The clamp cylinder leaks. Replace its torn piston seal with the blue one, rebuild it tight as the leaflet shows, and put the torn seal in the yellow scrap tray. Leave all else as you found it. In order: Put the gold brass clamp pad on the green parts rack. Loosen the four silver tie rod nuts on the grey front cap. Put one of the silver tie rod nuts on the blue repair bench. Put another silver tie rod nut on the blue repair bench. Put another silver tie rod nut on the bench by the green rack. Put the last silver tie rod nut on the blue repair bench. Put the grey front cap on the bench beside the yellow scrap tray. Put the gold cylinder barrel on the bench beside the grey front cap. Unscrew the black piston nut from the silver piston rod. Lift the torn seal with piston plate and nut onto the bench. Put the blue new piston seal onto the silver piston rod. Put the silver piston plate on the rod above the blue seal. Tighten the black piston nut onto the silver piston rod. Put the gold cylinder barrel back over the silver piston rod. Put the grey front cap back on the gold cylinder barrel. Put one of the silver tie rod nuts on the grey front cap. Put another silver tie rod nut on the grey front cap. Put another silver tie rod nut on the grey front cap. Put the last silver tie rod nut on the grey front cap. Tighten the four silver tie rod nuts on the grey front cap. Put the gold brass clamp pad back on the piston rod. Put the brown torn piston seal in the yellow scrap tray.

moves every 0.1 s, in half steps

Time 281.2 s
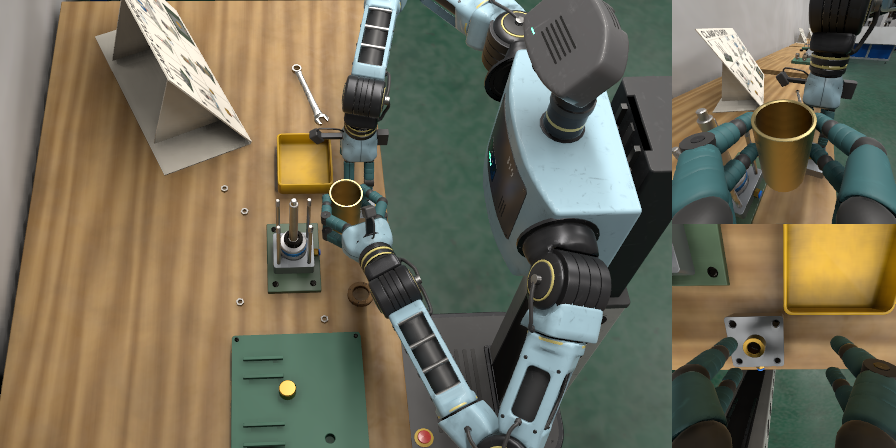C557 R525845500500600500494500600092t518446631i519554631m481554631r481446631e546777573 L518816464468525592594500533050t519533631i519467631m481467631r481534631e577815350

L437390489500522502500
L437402489502524500500
L437420489502524500500
L437446491502524500500
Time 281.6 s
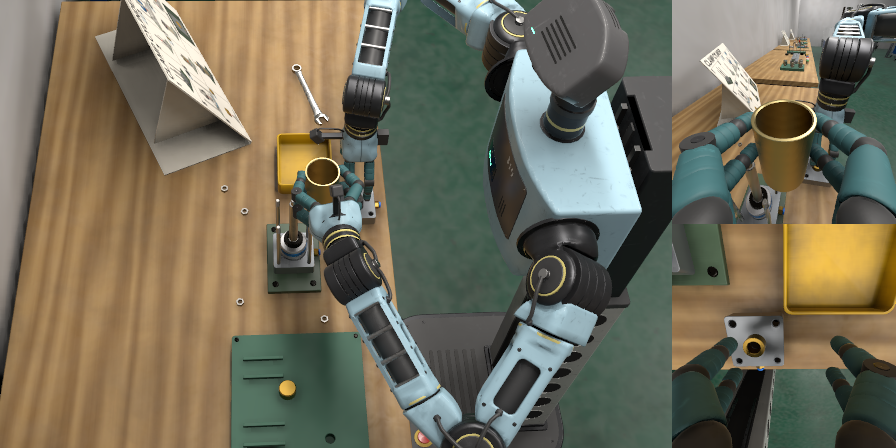C557 R525845500500600500494500600092t518446631i519554631m481554631r481446631e546777573 L507799462481525595598500519050t519533631i519467631m481467631r481534631e563811354

L438470491502522500500
L449488491502518500500
L462496494502512500500
L480498496500506502500
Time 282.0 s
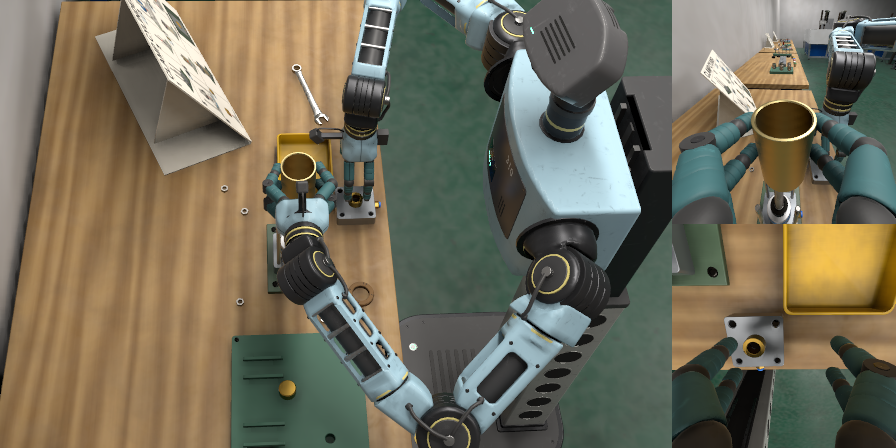C557 R525845500500600500494500600092t518446631i519554631m481554631r481446631e546777573 L497796461493524597600500507050t519533631i519467631m481467631r481534631e555811361

hold
hold
L502498498500500500500
hold
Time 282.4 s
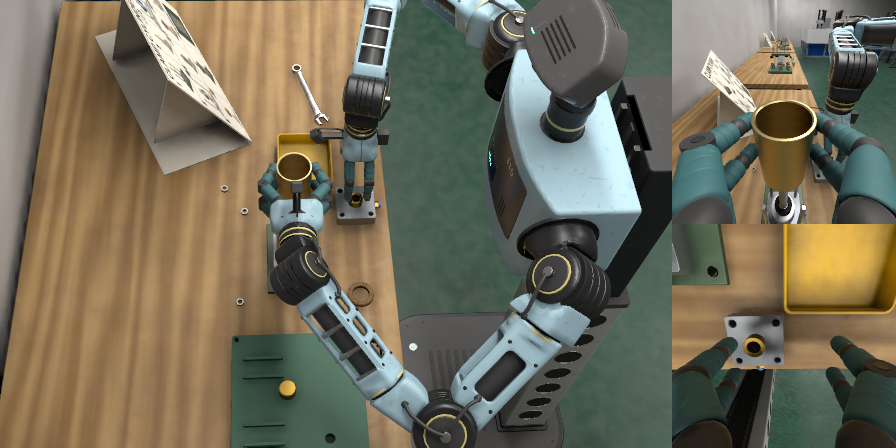C557 R525845500500600500494500600092t518446631i519554631m481554631r481446631e546777573 L496796460494524597600500506050t519533631i519467631m481467631r481534631e555811362

hold
L502508500
L504518503
L504534503
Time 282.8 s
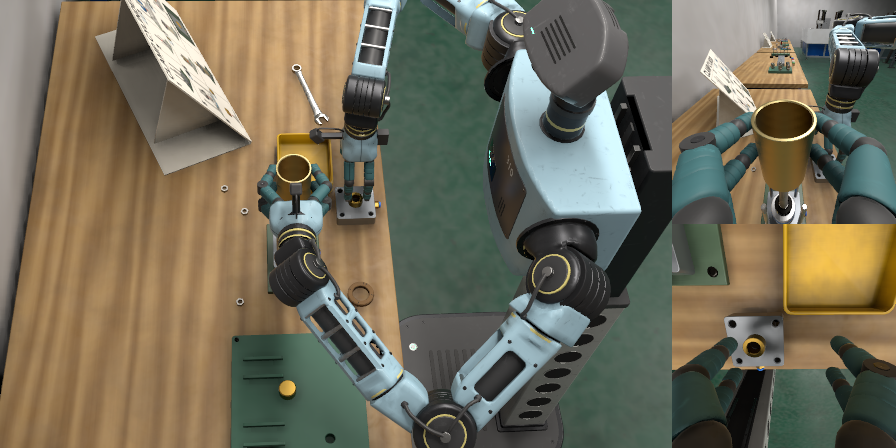C557 R525845500500600500494500600092t518446631i519554631m481554631r481446631e546777573 L496797460494524597600500506050t519533631i519467631m481467631r481534631e555811362

L504550501
L502572500
L502588500
L502596500
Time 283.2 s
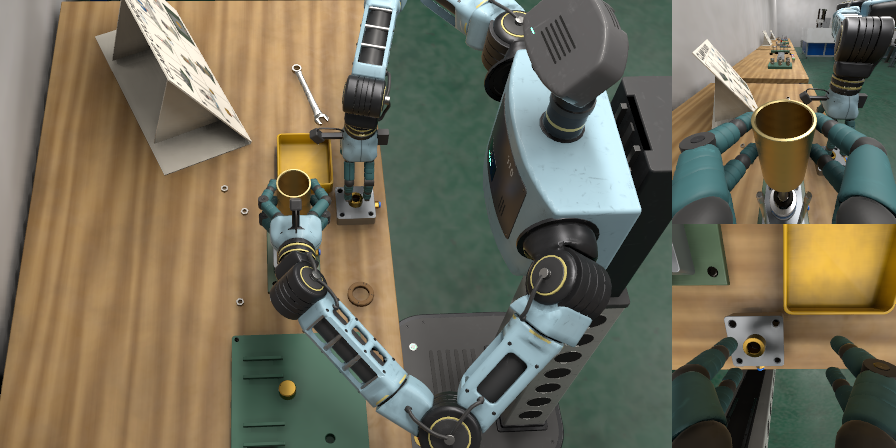C557 R525845500500600500494500600092t518446631i519554631m481554631r481446631e546777573 L496808461494524597600500506050t519533631i519467631m481467631r481534631e558816363

L504596499
L504586499
L504574499
L502558500
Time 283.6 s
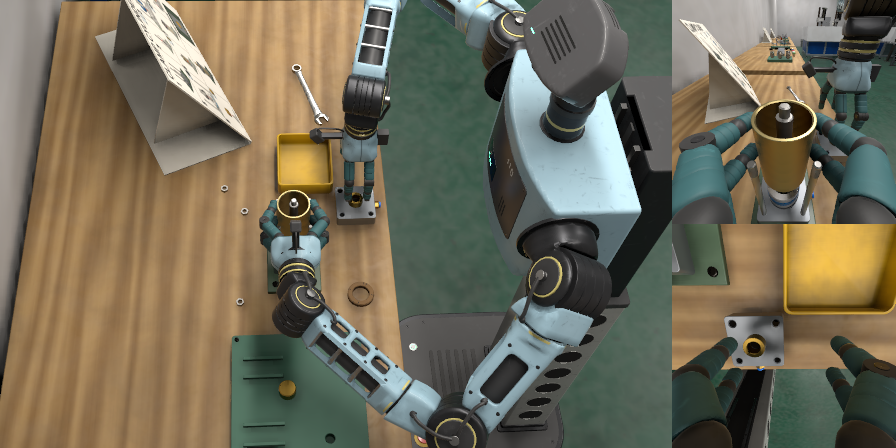C557 R525845500500600500494500600092t518446631i519554631m481554631r481446631e546777573 L496823461494524597600500506050t519533631i519467631m481467631r481534631e562821365

L502544500
L502536500
L504532499
L502530498
